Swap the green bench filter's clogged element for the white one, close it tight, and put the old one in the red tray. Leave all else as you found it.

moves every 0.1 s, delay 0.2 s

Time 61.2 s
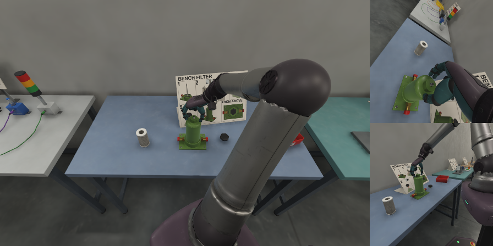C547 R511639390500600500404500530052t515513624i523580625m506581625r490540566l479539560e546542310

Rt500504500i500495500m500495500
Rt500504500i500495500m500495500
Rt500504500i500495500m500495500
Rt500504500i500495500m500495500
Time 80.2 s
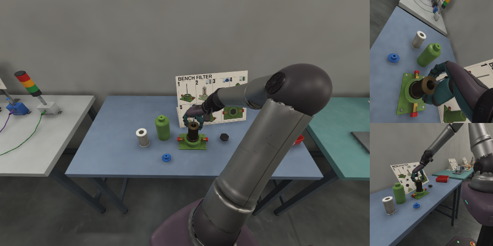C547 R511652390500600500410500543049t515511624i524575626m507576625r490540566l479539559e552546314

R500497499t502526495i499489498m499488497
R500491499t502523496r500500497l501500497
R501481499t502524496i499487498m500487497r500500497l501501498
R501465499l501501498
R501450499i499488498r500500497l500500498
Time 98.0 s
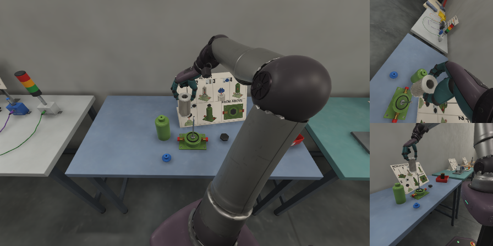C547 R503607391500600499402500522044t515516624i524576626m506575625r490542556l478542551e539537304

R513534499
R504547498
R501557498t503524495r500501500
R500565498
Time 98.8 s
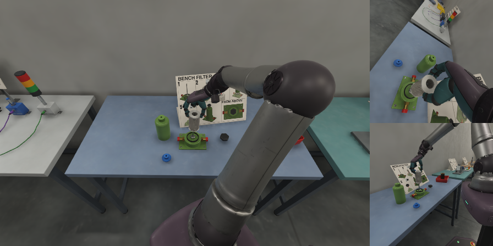C547 R512636391500600498404500527044t516516624i524576626m506574625r490543556l478542551e548542310

R500517498
R500507498501500500500
hold
R500500499
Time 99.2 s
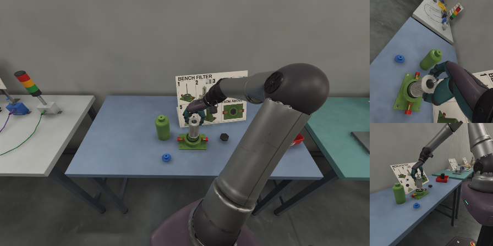C547 R512646391500600498404500527044t516516624i524576626m506574625r490543556l478542551e551546315

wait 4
R499499498
hold
hold
hold
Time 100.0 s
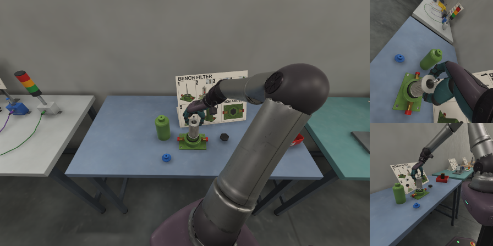C547 R512647391500600499404500527044t516516624i524576626m506574625r490543556l478542551e551546315

hold
R499503499t501525495m500488497
R498507498
R498511498
R499511498
R500511498
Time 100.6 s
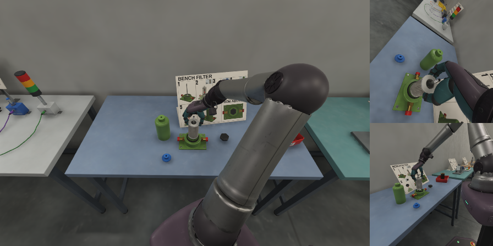C547 R512648391500600499404500527044t516516624i524576626m507574625r490543556l478542551e552546316

R500509499
R500506499
R500502499501500499500
hold
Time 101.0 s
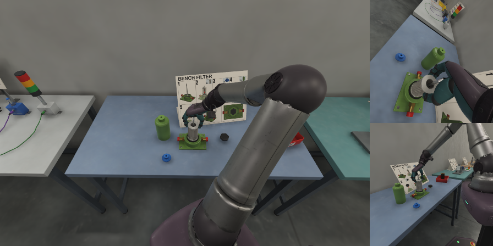C547 R511652390500600499404500527044t516516624i524576626m507574625r490543556l478542551e553548317

hold
R500499499500500500500
hold
Rt500513498i499493499m500494499
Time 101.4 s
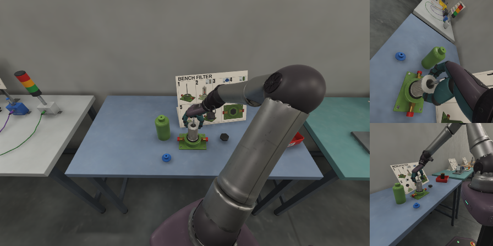C547 R511652390500600499404500527044t516516624i524576626m507574625r490543556l478542551e553548318

Rt500501500i500499500m500499500
Rt500498500i500502500m500502500
Rt500496500i500504500m500504500
Rt500491500i500511500m500512500r500499502l500499501
Rt500487500i500513500m500515500r500500504l501498505
Rt500492500m500511500r500499505l500499503
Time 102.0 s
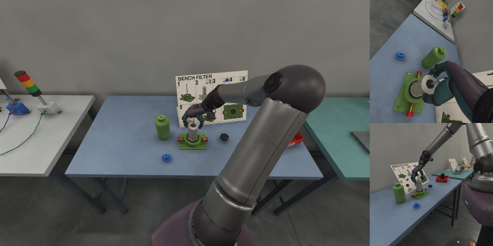C547 R511652391500600499404500527052t515512624i524579626m507578626r490543556l478542551e553548318

Rt500498500r500499503l501498505
Ri499501500m500500499r500497504l500500503
Rl500500502
R500494499r500499503l500500502
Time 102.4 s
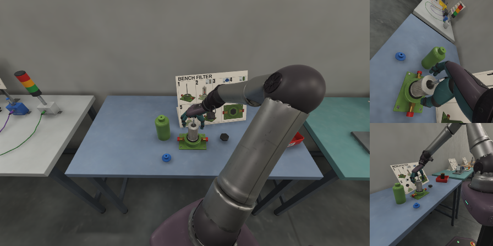C547 R511652391500600499404500527073t515503625i524591626m507591626r490542561l479540556e553548318

R500483498r500500502
R500467499r500500502
R500451499
R498442499500499500500l500499501
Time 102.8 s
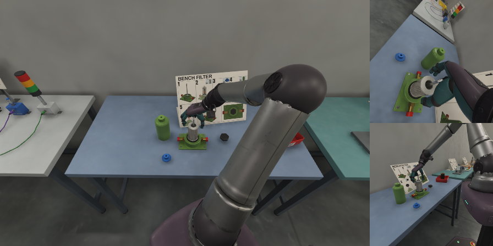C547 R511649390500600499404500527072t515503625i523591626m507590625r490540565l478540558e552547317

R496440496500498500500
R488456489500496500500t500511500i500490500m500488501
R476482479500493500500r500501500l501500500
R466510470500491500500t500510500i500490500m500488500
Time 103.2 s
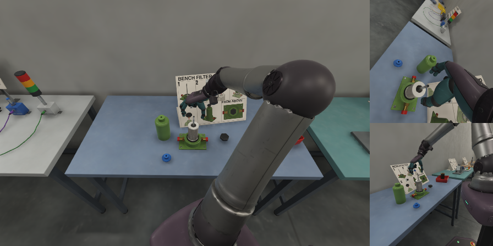C547 R511631390500600500403500525071t515504625i523590626m507590625r490540566l478539559e547542309

R460528465500490500500t500503500
R458538464500490500500t500502500i500495500
R457542464500490500500t500503500
R457545465500490501500t500504500
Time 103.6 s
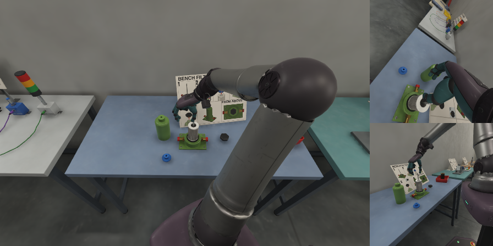C547 R500634381501600500401501516048t515514625i523579626m507576625r490540566l479539559e543539305

R459547467500490501500t500505499i500497499m499497499
R464550470500491501500t500501500i500499500m499500500
R468553474500491500500
R475551480501491500500
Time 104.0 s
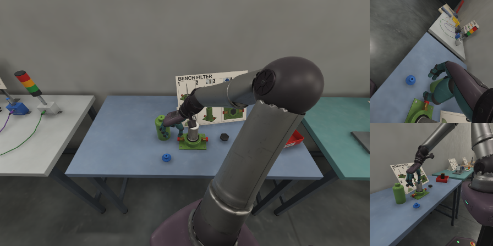C547 R485649370500600499400500504040t515519624i523575625m506574625r490540566l479539559e543541311

R484543486501490500500
R492531492501491500500
R498520496500493500500
R500511498500496500500
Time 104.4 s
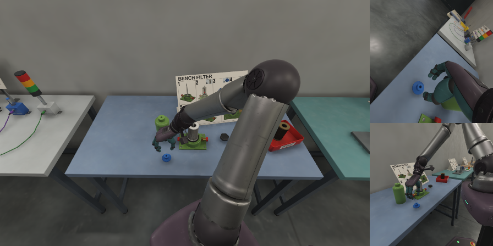C547 R477665364500600500400500493042t515518625i523575626m506575625r490540566l479539559e545548324

hold
hold
hold
R501510499
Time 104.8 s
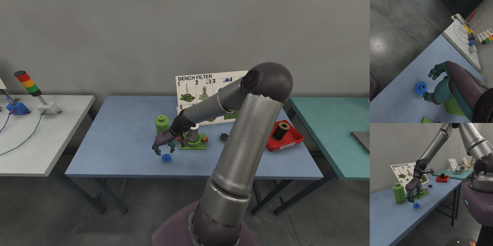C547 R477670363500600500401500488042t515518625i523575626m506575625r490540566l479539559e545552329

R502521499
R502529499
R501528499
R500519499
hold
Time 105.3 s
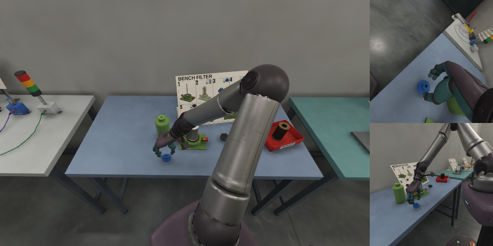C547 R477675363500600500401500489042t515518625i523575626m506575625r490540566l479539559e546556333

hold
Rt500506500i500493500m501494500
Rt500512500i500487500m501488500
Rt500509500i500494500m500491500
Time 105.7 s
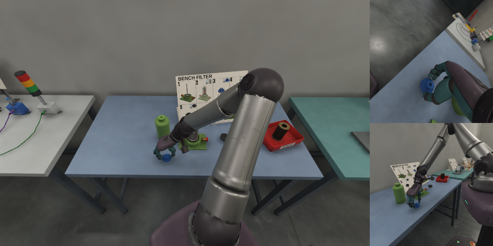C547 R477680363500600500401500489042t515518625i523575626m506575625r490540566l479539559e547559336

Rt500506499i500496499m500498499
Rt500504500i500497500m500497500
Rt500504499i500495499m500497499
Rt500508498i500494499m500495499r500500498l500500498
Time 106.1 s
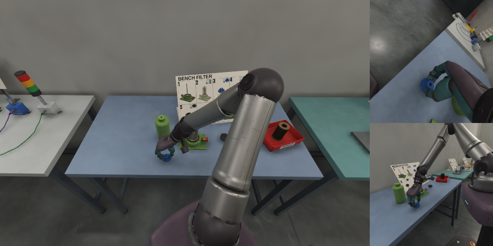C547 R477680363500600500401500489023t515528625i523566626m506566625r490540566l479539559e547559336

Rt501513496i499493498m499494498r500500497
Rl501500497
Rt501512496i499493498m500493498r500500497
Rt501511497r500500497l501501498
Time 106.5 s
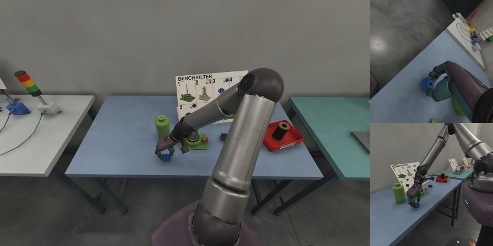C547 R477680363500600500401500489017t515531624i524562625m506564625r490540564l479539558e547559336

Rm500494498l500500498
R500497499t501510497r500500497l500500498
R500490499t501509498i499495499m500496499l500500498
R500482499t501508498r499501497l500501498
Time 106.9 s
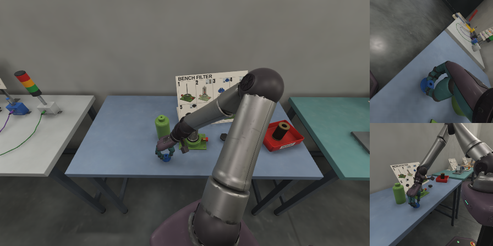C547 R477680363500600500401500489016t515531624i524562625m506563625r491540561l479540555e547559336

R500475499t501507499i499496499l500501498
R500471499t500505499m500497499
R501475500t500504499i499497499m500498499r500502499l500501500
R501482500t500503499i500498499m500499499r500501501l500500501
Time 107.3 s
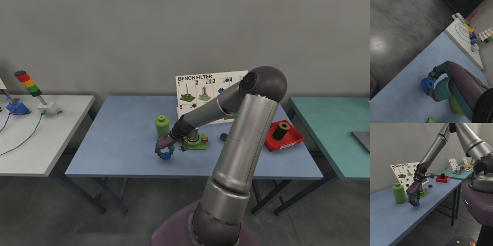C547 R477675363500600500401500489017t515531624i524562626m507563625r490541558l479540552e547556333

Rt500502499i500499499r500500502l500500502
R500496499i500499500r500499503l501499503
Rt501505499i499498500r500499503
Rt501510498i499496499m500496499r500500501l501500500
